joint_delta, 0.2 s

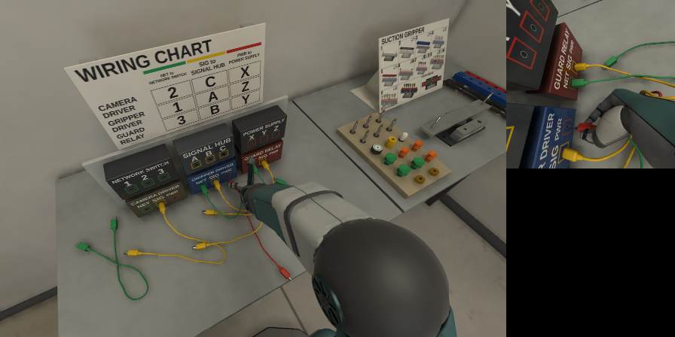R joints -84 37 106 -1 121, 110 642 48, -43 78 -45, 69 -3 -73, 0, tips 13 37 124, 16 60 126, 7 45 62. Torso joints 598. Base. Head 63 53. Camera -26 239 692, 28 54 -80, 89 -45 0

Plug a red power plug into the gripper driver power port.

R504498515469441499t501506498i501493498m500500501 B500500500
